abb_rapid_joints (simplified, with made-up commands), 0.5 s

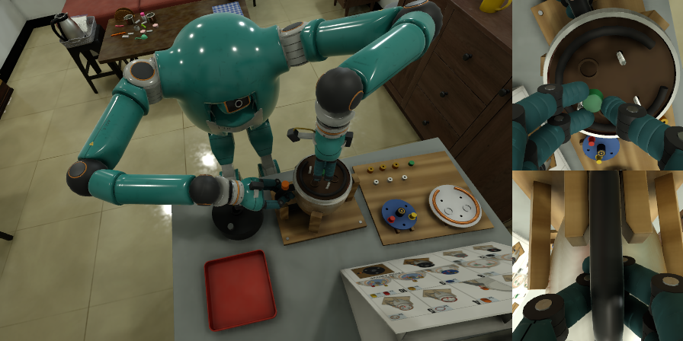R joints 101 54 -70 107 106 -34 -116, 484 99 130, 1 84 -54, -100 1 0, 0, tips 0 14 137, 12 -3 141, -12 -6 141. L joints 138 72 -86 101 -64 95 -146, 489 182 245, 0 0 -100, -91 42 0, 6, tips 0 11 145, 12 -15 146, -12 -10 146. Torso joints 375. Base. Camera 798 19 784, -54 1 -84, 19 97 -11
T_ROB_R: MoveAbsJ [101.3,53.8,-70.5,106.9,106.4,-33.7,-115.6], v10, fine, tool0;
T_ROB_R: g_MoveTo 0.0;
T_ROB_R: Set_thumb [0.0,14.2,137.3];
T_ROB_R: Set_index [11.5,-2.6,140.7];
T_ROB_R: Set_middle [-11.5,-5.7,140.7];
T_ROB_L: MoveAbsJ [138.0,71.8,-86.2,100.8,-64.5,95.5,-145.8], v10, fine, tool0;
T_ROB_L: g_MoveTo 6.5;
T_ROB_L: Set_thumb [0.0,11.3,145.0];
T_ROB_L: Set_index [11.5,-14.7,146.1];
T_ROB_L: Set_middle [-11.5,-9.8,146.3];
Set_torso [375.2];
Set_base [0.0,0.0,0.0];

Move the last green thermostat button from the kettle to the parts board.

T_ROB_R: MoveAbsJ [100.9,54.3,-69.9,106.7,107.3,-34.3,-116.7], v10, fine, tool0;
T_ROB_R: Set_thumb [0.0,31.6,121.1];
T_ROB_R: Set_index [11.5,-19.0,130.7];
T_ROB_R: Set_middle [-11.5,-19.8,132.6];
T_ROB_L: MoveAbsJ [138.3,89.0,-89.3,101.5,-66.3,99.9,-142.7], v300, fine, tool0;
T_ROB_L: g_MoveTo 0.0;
T_ROB_L: Set_thumb [0.0,9.1,144.1];
T_ROB_L: Set_index [11.5,-13.0,145.7];
T_ROB_L: Set_middle [-11.5,-7.2,145.3];
Set_base [0.0,-0.1,0.0];
